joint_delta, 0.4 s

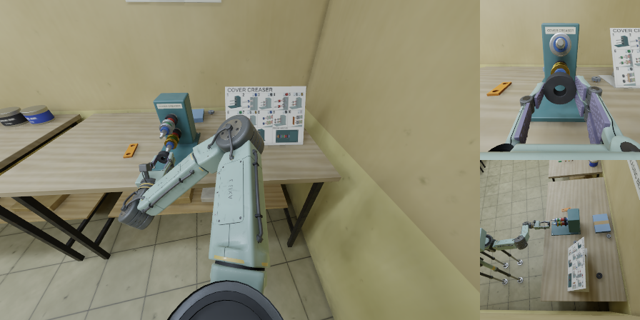R joints 19 110 -118 125 12 -105 -55, 785 185 94, 99 -14 0, -14 -99 0, 52. Torso joints 618. Base. Head -12 40. Camera 239 -17 507, 75 -15 -64, -20 -98 0

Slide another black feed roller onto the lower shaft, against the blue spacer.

R505500499486496519498490
